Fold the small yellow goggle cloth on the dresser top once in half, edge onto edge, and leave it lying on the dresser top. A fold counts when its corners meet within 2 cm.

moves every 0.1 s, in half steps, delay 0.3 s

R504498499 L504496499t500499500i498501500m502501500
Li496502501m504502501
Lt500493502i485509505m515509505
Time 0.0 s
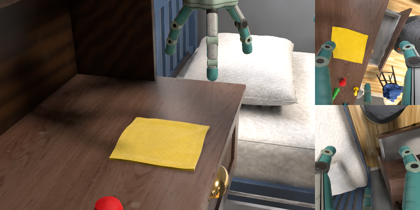C526 R611575501500600500411500455142t500418647i571541647m429541647e678519522 L521570439500600499590500544142t500582647i571459647m429459647e578531473

Lt500492502i485509504m515509504
Lt500493502i485509504m515509504
Lt500494501i485509502m515509502
Lt500495500i485509501m515509501
Lt500495500i485509500m515509500
Lt500494500i485509499m515509499
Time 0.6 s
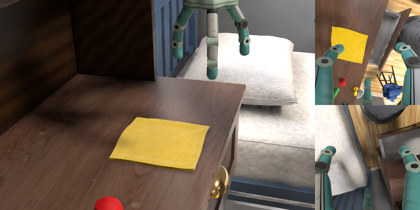C526 R611575501500600500411500455142t500418647i571541647m429541647e678519522 L521570439500600499590500544118t500574649i555468651m445468651e578531473

Lt500492500i486508499m514508499
Lt500491500i488507499m512507499
Lt500490499i489506499m511506499
Lt500490498i489506498m511506498
Lt500491498i489506498m511506498
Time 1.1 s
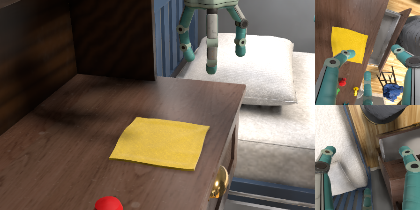C526 R611575501500600500411500455142t500418647i571541647m429541647e678519522 L521570439500600499590500544077t500564649i533482651m467482651e578531473

Li490506498m510506498
Li490506498m510506498
Li491505497m509505497
L503496497
L505494497
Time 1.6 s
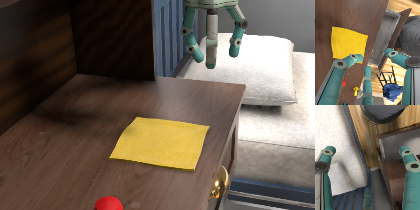C526 R611575501500600500411500455142t500418647i571541647m429541647e678519522 L521570439500600499590500544042t500550647i516491649m484491649e578531473

hold
hold
hold
hold
L495504505500512500500
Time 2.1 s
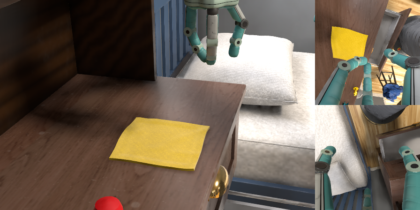C526 R611575501500600500411500455142t500418647i571541647m429541647e678519522 L521570438500600499590500544029t500549647i508496646m492496646e578531473

L488512511500526500500
L480522519500544500500
L475530524500560500500
L472534527500574500500
L470538530500586500500
L470538530500592500500
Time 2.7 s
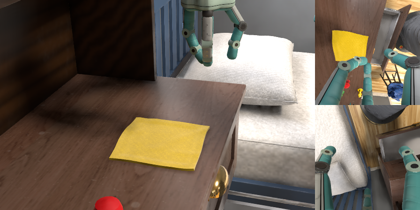C526 R611575501500600500411500455142t500418647i571541647m429541647e678519522 L519571440501600499594500534029t500549647i508496646m492496646e578531473

L472538527498598500500
L474538527498598500500e495504497
L477538524500600500500
L479538524500600500500
L480538519500600500500
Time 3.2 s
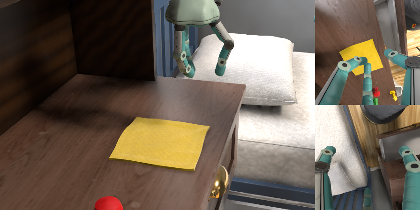C526 R611575501500600500411500455142t500418647i571541647m429541647e678519522 L513579446501600498597499478029t500549647i508496646m492496646e577534472

L482538519500600500500
L483538516500600500500
L487536513500598500500
L489536513498594500500
L492534510498588500500e495504497
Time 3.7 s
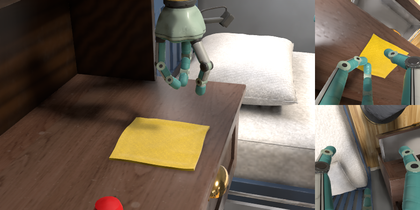C526 R611575501500600500411500455142t500418647i571541647m429541647e678519522 L508588450501600497560498420029t500549647i508496646m492496646e575534471

L494534508498580500500e495506497
L495534505500568500500e493508496
L497534505500556500500e493514496
L499530502500540500500e493516496
L500526502500528500500e500516498
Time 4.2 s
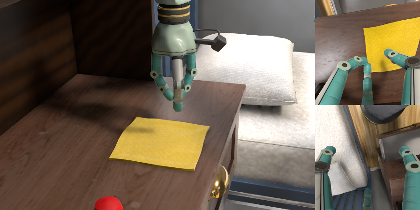C526 R611575501500600500411500455142t500418647i571541647m429541647e678519522 L505596453500600497500497400029t500549647i508496646m492496646e574534471

L502516501500516500500
hold
L502498500
hold
hold
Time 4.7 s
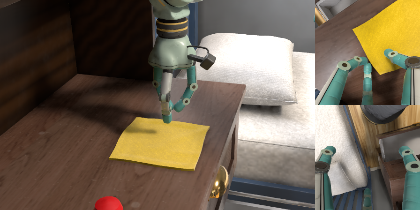C526 R611575501500600500411500455142t500418647i571541647m429541647e678519522 L504602454499600497472497404029t500549647i508496646m492496646e574536470

L502500500
L502504501
L500508502
L500510502
L499510502
L500512502500502502500
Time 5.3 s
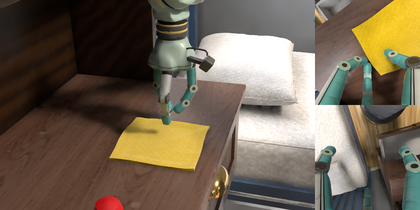C526 R611575501500600500411500455142t500418647i571541647m429541647e678519522 L504603454499600497471497404029t500549647i508496646m492496646e573536470

L500512502
L500512502
L500510502
L500510502
L502512500
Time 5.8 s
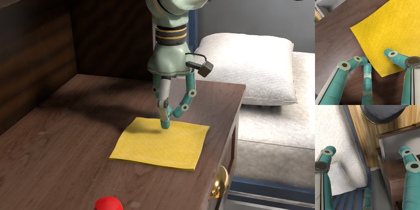C526 R611575501500600500411500455142t500418647i571541647m429541647e678519522 L503606455499600497470497405029t500549647i508496646m492496646e573539470

L502512500
L503512497
L504496499i499500501m501501501
Li498500501m502501501
hold
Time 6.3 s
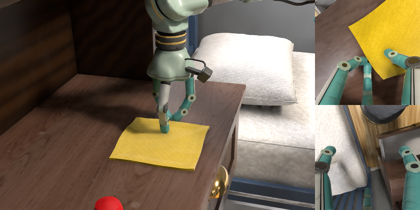C526 R611575501500600500411500455142t500418647i571541647m429541647e678519522 L503609455498600497470497405028t500549647i508496646m492496646e573541469

Lm503500500
hold
hold
L503500497t500495500i494503499m506503499
L501500494
L500502490t500495500i493504499m506503499
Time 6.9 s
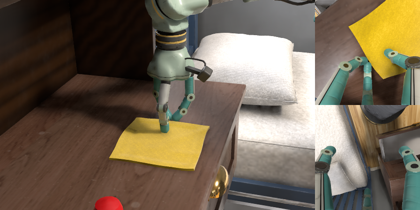C526 R611575501500600500411500455142t500418647i571541647m429541647e678519522 L503608455498600497470497405027t500549647i507496648m493496648e573541469

L499504486t500495500
L499504486t500495500
L498504484t500495499
L498504482t500495500
L498504482t500495500
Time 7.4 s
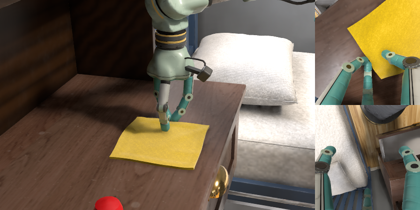C526 R611575501500600500411500455142t500418647i571541647m429541647e678519522 L503608455498600497470497405021t500542647i506497649m494498649e573541469

L498504482t500496500
L498504484t500495500
L498502482t500495500
L498502484t500495500
L498502484t500495500
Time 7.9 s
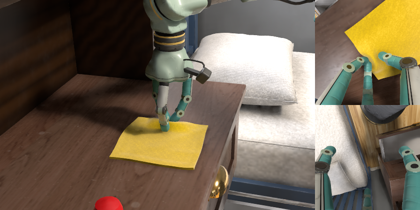C526 R611575501500600500411500455142t500418647i571541647m429541647e678519522 L502608452498600498470497405016t500535647i505498649m494498649e572540469

L498504484t500495500
L498502484t500495500
L498502484t500495500
L498502484t500495500
L498502484t500495500
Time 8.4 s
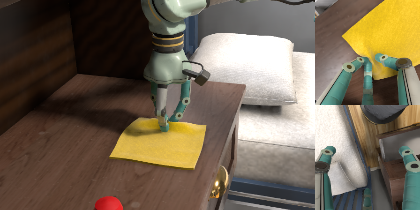C526 R611575501500600500411500455142t500418647i571541647m429541647e678519522 L501608450498600497470497405010t500527647i506498649m494498649e571540468

L500502484t500495500
Lt500495500
L502504489t500495500
Lt500494500
Lt500494500
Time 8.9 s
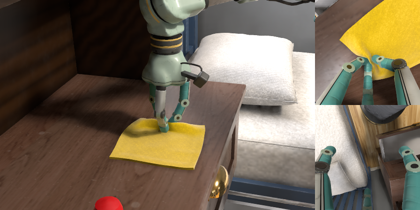C526 R611575501500600500411500455142t500418647i571541647m429541647e678519522 L501608448498600497470497405005t500519647i506498649m494498650e570540467

Lt500497499i494504496m507504496
Lt500488494i482511488m519511488
Lt500480488i472517477m529517477
Lt500475485i466520469m535520469
Li467520470m534519470
L503502497
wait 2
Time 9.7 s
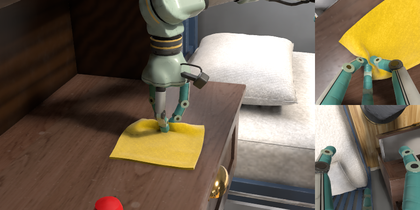C526 R611575501500600500411500455142t500418647i571541647m429541647e678519522 L501608447498600497470497405001t500515647i505497649m495498649e569540467

hold
L501492496507498496500
L500488492515498492500
L498478482526498490500
L496468474534498488500
L493462463540498488500
L489462455544500487500
L487468447544500487500
L485474444544500487500
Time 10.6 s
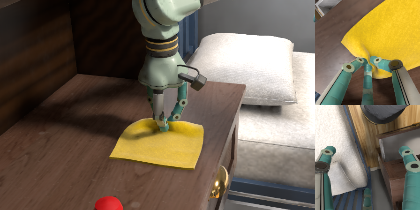C526 R611575501500600500411500455142t500418647i571541647m429541647e678519522 L500606446503600508471509405001t500515647i505497649m495498649e564535464

L484480440544500487500
L484486440544500487500
L484496442544500485500
L487504446544500485500
L489512453544500485500
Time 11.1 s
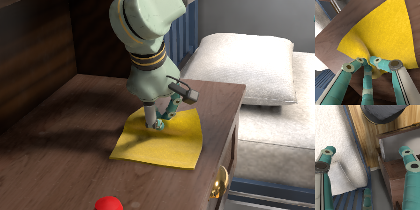C526 R611575501500600500411500455142t500418647i571541647m429541647e678519522 L497600437512592537473539412001t500514646i504496649m495498649e549523448

L491516463544500487500
L494518475538500489500
L498516484531500493500
hold
hold
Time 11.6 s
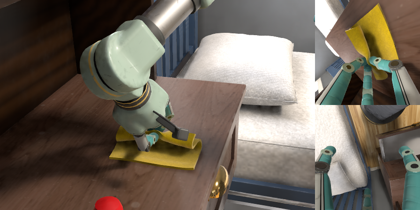C526 R611575501500600500411500455142t500418647i571541647m429541647e678519522 L495601427520575563479566428001t500513646i504496649m495498649e536523423

hold
hold
hold
L501498498
hold
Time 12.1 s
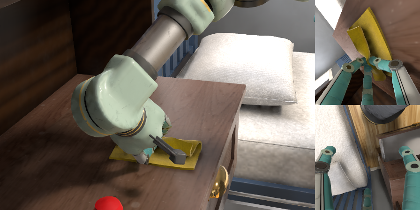C526 R611575501500600500411500455142t500418647i571541647m429541647e678519522 L494603426523565573481576438001t500513645i504496649m495498649e532527413

hold
hold
hold
hold
hold
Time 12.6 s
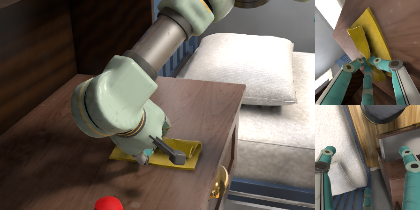C526 R611575501500600500411500455142t500418647i571541647m429541647e678519522 L494604425523565573481576438001t500513645i504496649m495498649e532527413

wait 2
Li468520471
L504494499496500501500t500483490i473517477m528515477
L504494499489500505500t500500497i496504491m503501493
L504492501477500508500t500519501i519491499m480488498
L505492503467500510500t500524502i531484500m477486499
L505492503460500512500t500523502i529485500m473484500
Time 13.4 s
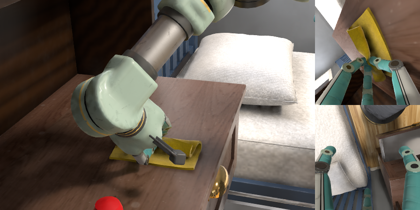C526 R611575501500600500411500455142t500418647i571541647m429541647e678519522 L494603425522566572481575437001t500514645i504496649m494497649e532527413

L504492501458500514500t500510500i515491499m485491499
L504494499456500515500t500506500m493496499
L502494500456500515500t500504501m498499500
L502494500456500515500
L502494501456500515500
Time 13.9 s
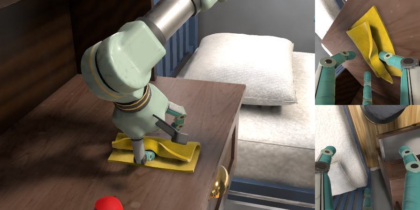C526 R611575501500600500411500455142t500418647i571541647m429541647e678519522 L494603425517582555476557422059t500537646i533481646m468481646e537524426

L504494501456500515500t500499500
L505494503456500515500t500498500
L502494501456500515500
L501496498458500512500
L499498486469500509500i500501500
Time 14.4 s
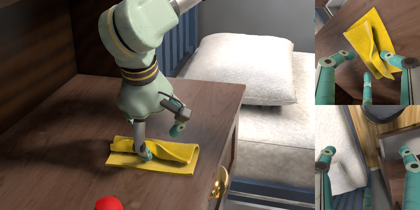C526 R611575501500600500411500455142t500418647i571541647m429541647e678519522 L494603425508596527472529408062t500540647i533481646m467481646e546527443

L495500472
L490502457
L485504446
L484506440
L483504436
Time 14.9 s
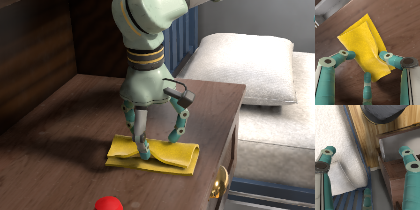C526 R611575501500600500411500455142t500418647i571541647m429541647e678519522 L493603422502600505471506405061t500538647i533481646m467481646e553533453

L483500436e469498458
L485494438
L490484449510500498500
L497470460519500495500
L509448467531500491500
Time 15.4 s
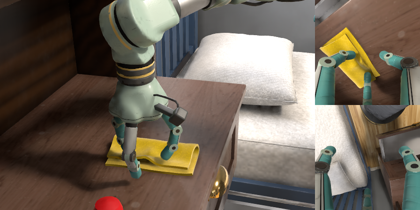C526 R611575501500600500411500455142t500418647i571541647m429541647e678519522 L489605410502600505471505405061t500538647i533481646m467481646e547534446

L520428473535500490500
L532412480536500489500
L540406486533500490500
L539414493527500492500
L533430498519500493500
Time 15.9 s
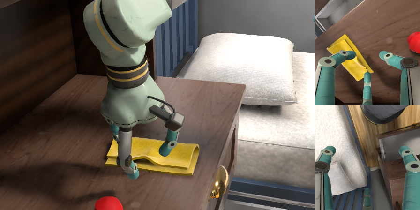C526 R611575501500600500411500455142t500418647i571541647m429541647e678519522 L490597403506598521471522407061t500538647i533481646m467481646e541525435

L522456499511500495500
L512476499
hold
hold
hold
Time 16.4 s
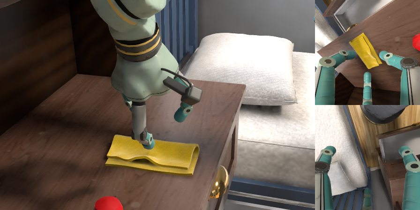C526 R611575501500600500411500455142t500418647i571541647m429541647e678519522 L496583402511593535473537411061t500538647i533481646m467481646e540508427

L516488515492490502500
L528480532486480501500
L541472552476470502500
L545470561471464501500
L548474565469460501500
L548478565469460501500
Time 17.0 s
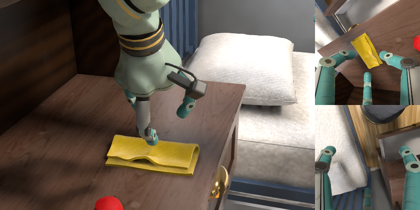C526 R611575501500600500411500455142t500418647i571541647m429541647e678519522 L497581404509594533477535409061t500538647i533481646m467481646e542507430

L550482564471460501500
L550486562471460501500
L545492559473462500500
L539496550476468502500
L527498535484478500500
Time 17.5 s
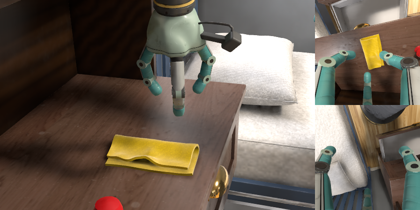C526 R611575501500600500411500455142t500418647i571541647m429541647e678519522 L506577416502599515502515401061t500538647i533481646m467481646e557513454

hold
hold
hold
hold
L504496499
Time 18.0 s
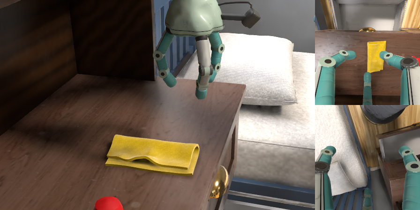C526 R611575501500600500411500455142t500418647i571541647m429541647e678519522 L513576425500600500522500402061t500538647i533481646m467481646e569523466

hold
hold
hold
hold
hold
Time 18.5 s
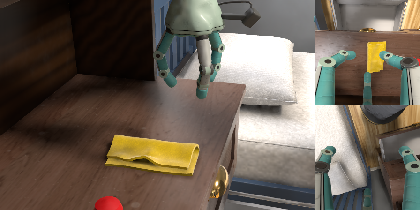C526 R611575501500600500411500455142t500418647i571541647m429541647e678519522 L513576425500600500522500402061t500538647i533481646m467481646e569523467

hold
hold
hold
hold
hold
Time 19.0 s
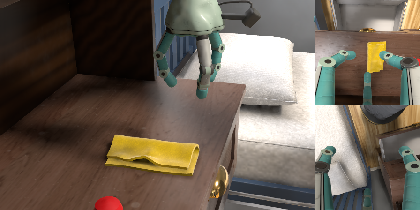C526 R611575501500600500411500455142t500418647i571541647m429541647e678519522 L513576425500600500522500402061t500538647i533481646m467481646e569522467

hold
hold
hold
hold
hold
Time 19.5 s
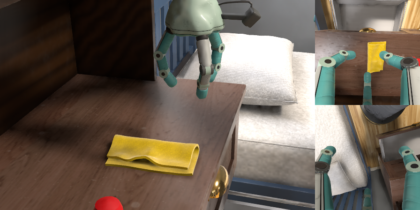C526 R611575501500600500411500455142t500418647i571541647m429541647e678519522 L513576425500600500522500402061t500538647i533481646m467481646e569522467

done
